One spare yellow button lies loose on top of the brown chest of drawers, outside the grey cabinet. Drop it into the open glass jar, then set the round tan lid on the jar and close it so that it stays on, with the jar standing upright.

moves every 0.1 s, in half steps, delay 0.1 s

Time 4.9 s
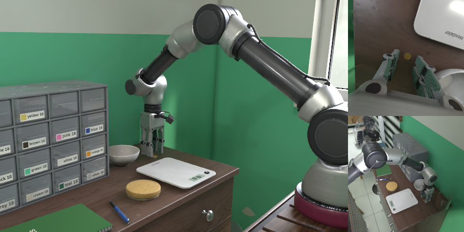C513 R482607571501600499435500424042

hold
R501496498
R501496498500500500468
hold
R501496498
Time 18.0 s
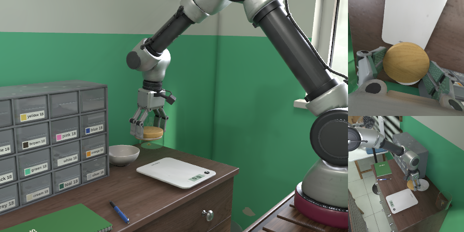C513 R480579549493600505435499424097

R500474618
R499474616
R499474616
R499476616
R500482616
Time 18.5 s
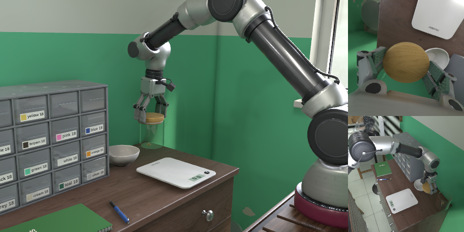C513 R479573579493600505435500424097

R499492614
R499502605
R500518574
R501526542
R500520515
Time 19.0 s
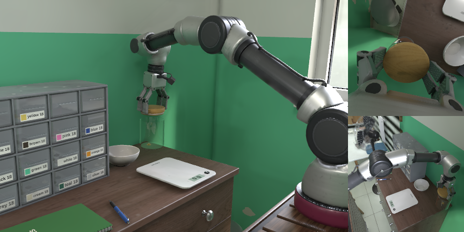C513 R479574603493600505435499424097

hold
hold
hold
hold
R501496498
R499502497
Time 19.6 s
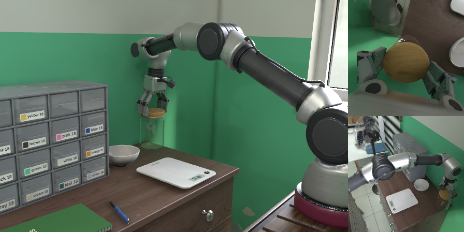C513 R479576604493600506435500424097

R497512497
R498520495
R500522496
R501518498
R501518498
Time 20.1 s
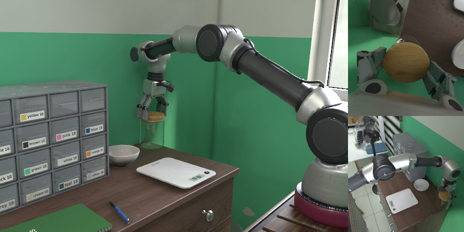C513 R479581604493600506435500424097

R501516498
R501518498
R501520498
hold
R501516498
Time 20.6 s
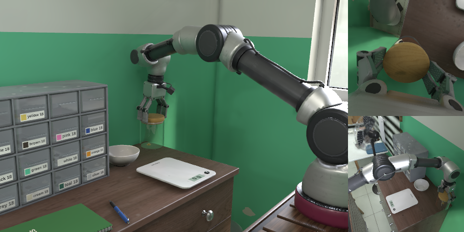C513 R479582604492600507435500424097

R501508498
R501504498
hold
hold
R501504498500500500515
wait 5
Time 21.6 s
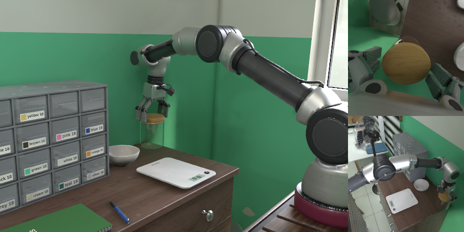C513 R479583604493600506435500424112

R501490498
R501472498
R502446496
R506416487
R513402475
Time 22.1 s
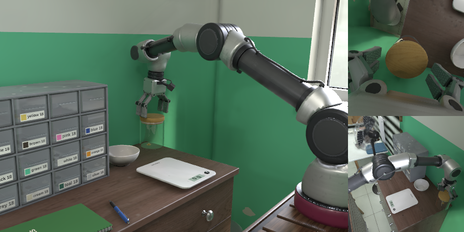C513 R479575604492600506435500424112

R528404458
R540422446
R542444446
R531462459
R517480477
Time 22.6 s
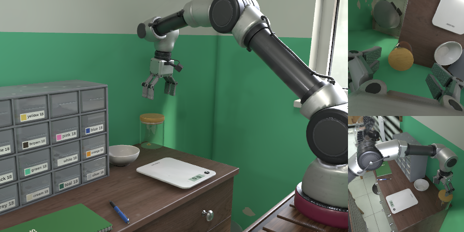C513 R487558593492599507435500424112

hold
hold
hold
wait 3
R500496496
hold
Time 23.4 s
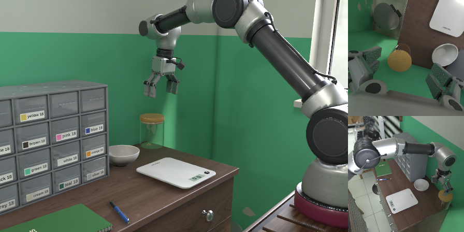C513 R488557592493600506435500424112

hold
hold
hold
hold
hold
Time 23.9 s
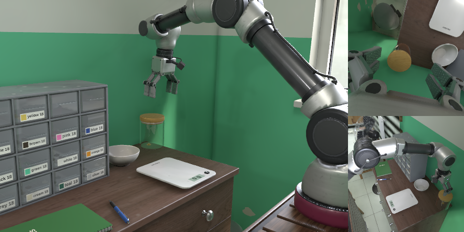C513 R488557592493600506435500424112

hold
hold
hold
hold
hold
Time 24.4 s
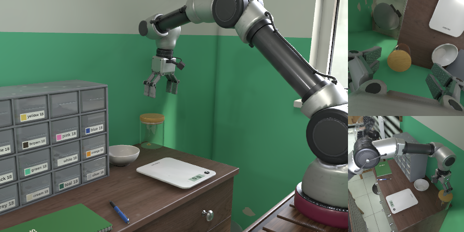C513 R488557592493600506435500424112

done
